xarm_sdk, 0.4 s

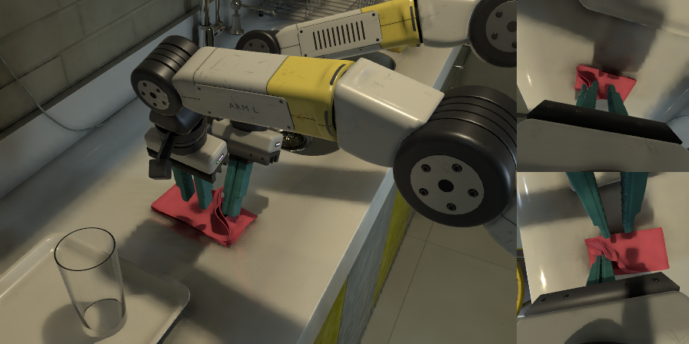R 781 -12 29, 1 42 -91, 100 -2 0, 2. L 817 35 79, 9 -24 -97, 100 -2 10, 22. Camera 431 575 654, 35 -69 -63, -89 -46 0
right.set_servo_cartesian([781.3, -12.5, 29.3, 179.8, -25.0, 88.9])
right.set_gripper_position(15)
left.set_servo_cartesian([816.7, 35.2, 78.8, 174.4, 13.7, 87.7])
left.set_gripper_position(169)

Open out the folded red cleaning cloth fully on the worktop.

right.set_servo_cartesian([809.7, -29.0, 66.8, 177.6, -26.9, 89.6])
right.set_gripper_position(0)
left.set_servo_cartesian([804.7, 45.5, 104.6, 176.6, 16.8, 86.9])
left.set_gripper_position(200)
